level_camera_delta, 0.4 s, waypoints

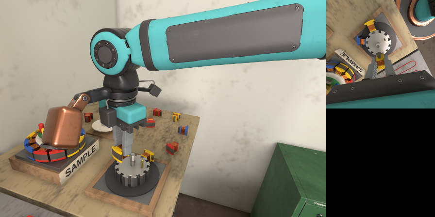R -79 280 375, 0 100 1, 75 0 -66, 20. Base. Camera 408, 3 42 91, 100 -6 0

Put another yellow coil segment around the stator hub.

R490535477499483500480 B500500500
